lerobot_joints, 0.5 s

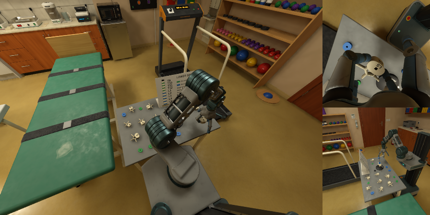R joints -20 98 39 100 0 40 -155, 303 -342 125, 0 0 -100, 23 97 0, 46, tips 0 -32 157, 97 0 156, 0 33 157, -97 0 156. Torso joints 591. Base. Head -22 52. Camera 10 135 856, 58 -23 -78, -37 -93 0
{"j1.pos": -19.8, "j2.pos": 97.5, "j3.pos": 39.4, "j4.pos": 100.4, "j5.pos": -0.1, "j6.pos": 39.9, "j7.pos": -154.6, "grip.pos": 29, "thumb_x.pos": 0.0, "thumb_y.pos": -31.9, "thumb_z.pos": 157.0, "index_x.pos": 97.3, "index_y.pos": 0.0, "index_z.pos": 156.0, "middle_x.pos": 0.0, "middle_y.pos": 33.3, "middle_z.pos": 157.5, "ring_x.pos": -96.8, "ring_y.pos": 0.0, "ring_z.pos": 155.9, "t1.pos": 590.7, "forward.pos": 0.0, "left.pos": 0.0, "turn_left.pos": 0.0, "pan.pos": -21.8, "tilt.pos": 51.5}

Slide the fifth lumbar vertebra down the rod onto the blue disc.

{"j1.pos": -18.2, "j2.pos": 95.6, "j3.pos": 23.1, "j4.pos": 98.7, "j5.pos": -0.4, "j6.pos": 58.0, "j7.pos": -157.4, "grip.pos": 19, "thumb_x.pos": 0.0, "thumb_y.pos": -20.7, "thumb_z.pos": 152.6, "index_x.pos": 97.6, "index_y.pos": 0.0, "index_z.pos": 156.1, "middle_x.pos": 0.0, "middle_y.pos": 14.2, "middle_z.pos": 150.0, "ring_x.pos": -96.9, "ring_y.pos": 0.0, "ring_z.pos": 155.9, "t1.pos": 590.7, "forward.pos": 0.0, "left.pos": 0.0, "turn_left.pos": 0.0, "pan.pos": -21.7, "tilt.pos": 51.5}
